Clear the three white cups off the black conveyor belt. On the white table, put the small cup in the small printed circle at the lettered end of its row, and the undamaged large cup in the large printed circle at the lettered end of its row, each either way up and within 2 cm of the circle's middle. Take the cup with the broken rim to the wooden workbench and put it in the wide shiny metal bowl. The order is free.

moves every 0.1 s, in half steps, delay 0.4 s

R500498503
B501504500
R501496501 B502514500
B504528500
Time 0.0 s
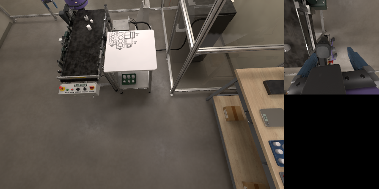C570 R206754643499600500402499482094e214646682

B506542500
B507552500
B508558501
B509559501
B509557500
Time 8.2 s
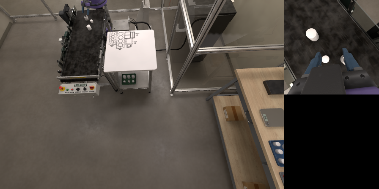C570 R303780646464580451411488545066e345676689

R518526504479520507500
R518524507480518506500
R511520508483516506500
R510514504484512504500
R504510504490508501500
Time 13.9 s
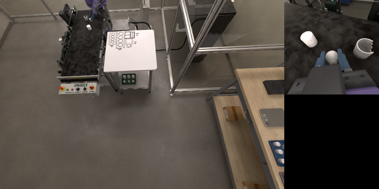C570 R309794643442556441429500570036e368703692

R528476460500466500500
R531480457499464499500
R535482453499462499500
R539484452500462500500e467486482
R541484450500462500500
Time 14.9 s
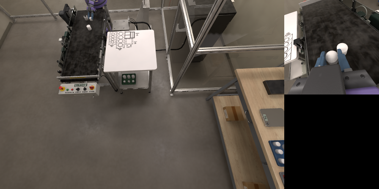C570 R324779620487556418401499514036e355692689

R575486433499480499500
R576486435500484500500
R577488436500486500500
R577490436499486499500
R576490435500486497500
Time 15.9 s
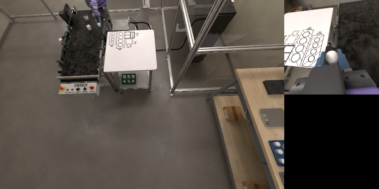C570 R362775585521556420403499474036e346693671

R545492452499496499500
R534498463
R527494470
R523498477
R524498476500498500500
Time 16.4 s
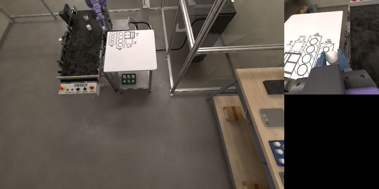C570 R379774568525556421405500470036e347698658

R523496474
R523496474499500499500
R523500474499500499500
R522494472
R522494472497500500500
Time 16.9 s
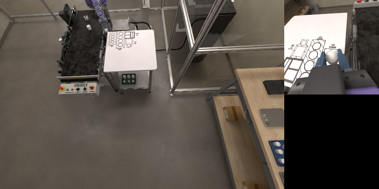C570 R387773558527556421405499468036e353704654

R521494476497498500500
R521496479e497562480
R517496483e489552477
R507496493
hold
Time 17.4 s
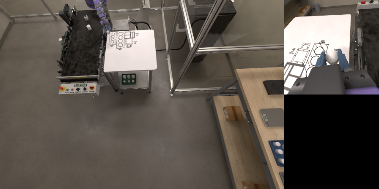C570 R393773549527556422406499467036e360723655

hold
hold
hold
hold
R496502507
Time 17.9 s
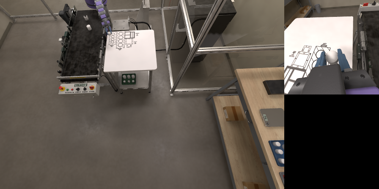C570 R397773546528555421406499466036e359730652

R496512507e499520499
R496528507e499534499
R496540507e499546499
R497546506e497552497
R497544506e496552496
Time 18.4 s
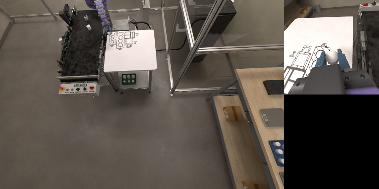C570 R396774546528555421406499466036e359732652

R494530506e497540497
R494524506e499534499
R496530507e500540497
R496536504e497544497
R496538504e497548497
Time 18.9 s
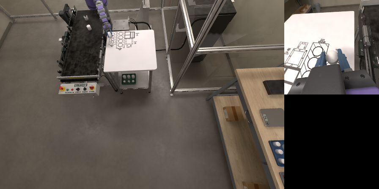C570 R396786546528555421406499466036e358743652

R496538507e499548499
R496534507e499542499
R496518504e501526499
Re500510497
hold
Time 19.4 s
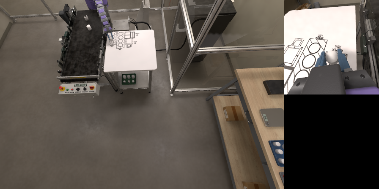C570 R396797546528555421406499466036e358755652

hold
hold
hold
hold
R496498507e500500500
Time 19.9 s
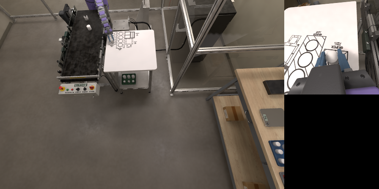C570 R396800546528555421406499466036e359757652

R496500507e499492496
R497498506e496490493
R496500504e494504494
R497502506
R496506504
R494504503
